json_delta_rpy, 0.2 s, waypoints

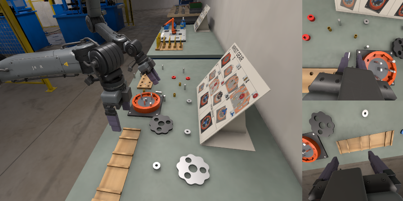R 270 -254 157, 0 0 -100, 0 -100 0, 94. L 329 120 90, 52 -7 -85, -13 -99 0, 27. Base. Camera 466 -614 506, -19 78 -59, 98 18 -7

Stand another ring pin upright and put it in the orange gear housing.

{"right": {"position": {"x": 1.1, "y": -1.6, "z": 0.6}, "rotation": {"roll": -0.1, "pitch": -0.1, "yaw": 0.0}}, "left": {"position": {"x": 0.7, "y": 12.6, "z": -34.3}, "rotation": {"roll": -0.5, "pitch": -3.2, "yaw": -0.5}}, "base": {"forward": -0.1, "left": 0.0, "turn_left": -0.1}}
